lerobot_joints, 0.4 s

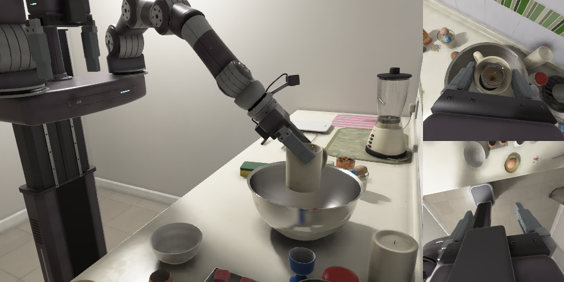R joints 12 2 0 125 0 53 -12, 340 -247 412, 0 0 -100, 0 -100 0, 94. L joints -21 58 29 43 -65 29 -87, 702 50 202, 66 22 -72, 32 -95 0, 79. Torso joints 930. Camera 875 -653 457, -49 82 -31, 87 50 -5
{"right_j1.pos": 11.7, "right_j2.pos": 1.7, "right_j3.pos": 0.3, "right_j4.pos": 124.6, "right_j5.pos": 0.0, "right_j6.pos": 53.4, "right_j7.pos": -11.7, "right_grip.pos": 100, "left_j1.pos": -20.9, "left_j2.pos": 58.5, "left_j3.pos": 28.5, "left_j4.pos": 42.6, "left_j5.pos": -65.1, "left_j6.pos": 29.3, "left_j7.pos": -87.2, "left_grip.pos": 84, "t1.pos": 930.0}

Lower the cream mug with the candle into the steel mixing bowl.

{"right_j1.pos": 11.8, "right_j2.pos": 1.6, "right_j3.pos": 0.3, "right_j4.pos": 124.7, "right_j5.pos": 0.0, "right_j6.pos": 53.4, "right_j7.pos": -11.8, "right_grip.pos": 100, "left_j1.pos": -20.9, "left_j2.pos": 71.9, "left_j3.pos": 27.4, "left_j4.pos": 33.1, "left_j5.pos": -70.0, "left_j6.pos": 28.2, "left_j7.pos": -81.8, "left_grip.pos": 64, "t1.pos": 930.2}
